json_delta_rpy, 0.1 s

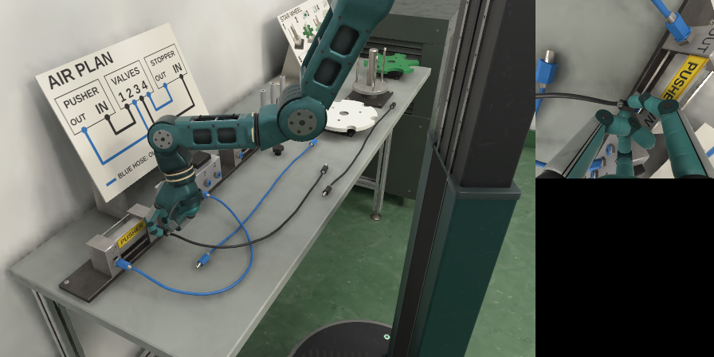R 506 22 870, 41 -9 -91, 81 -43 41, 22, tips 0 29 105, 12 7 149, -12 7 149. Base. Camera 211 793 1534, 7 -83 -56, -100 -6 -3

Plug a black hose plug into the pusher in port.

{"arm": {"position": {"x": 0.5, "y": 0.4, "z": -0.3}, "rotation": {"roll": -2.6, "pitch": 1.4, "yaw": 0.0}, "grip": 0.05}}
